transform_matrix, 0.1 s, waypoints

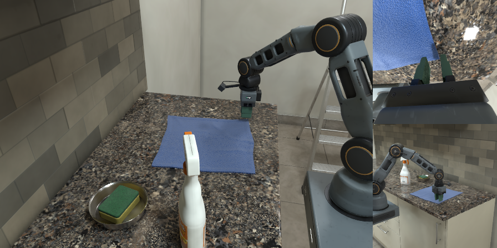R 396 -319 42, 0 0 -100, 11 -99 0, 26. Camera 371 699 602, 22 -83 -52, -97 -24 -2
matrix: 0.994 0.108 0.003 0.396 0.108 -0.994 0.001 -0.319 0.003 -0.001 -1.000 0.042; gripper: 0.026

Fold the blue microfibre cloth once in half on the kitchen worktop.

matrix: 0.994 0.106 0.008 0.396 0.106 -0.994 -0.004 -0.315 0.007 0.005 -1.000 0.021
